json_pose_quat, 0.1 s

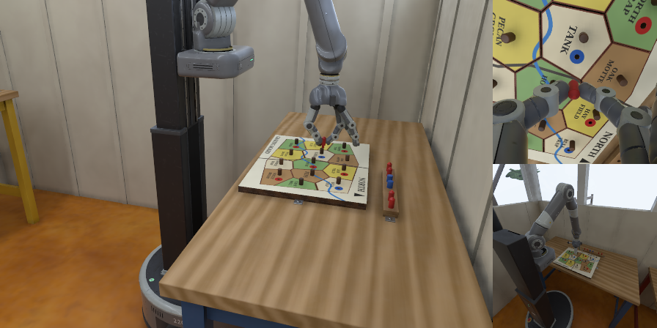R 475 -119 95, 1 0 -100, 94 35 0, 8, tips 0 -18 175, 30 105 172, 0 13 178, -30 94 176. Base. Camera 586 -1352 517, -27 88 -39, 96 29 1
{"arm": {"position": [0.475, -0.119, 0.095], "rotation": [0.004, 0.572, 0.820, 0.000], "gripper": 0.008, "thumb": [0.000, -0.018, 0.175], "index": [0.030, 0.105, 0.172], "middle": [0.000, 0.013, 0.178], "ring": [-0.030, 0.094, 0.176]}, "base": [0.000, 0.000, 0.000]}

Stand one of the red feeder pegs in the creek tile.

{"arm": {"position": [0.440, -0.088, 0.094], "rotation": [-0.001, 0.554, 0.833, 0.001], "gripper": 0.000, "thumb": [0.000, -0.008, 0.171], "index": [0.030, 0.108, 0.170], "middle": [0.000, -0.003, 0.170]}}
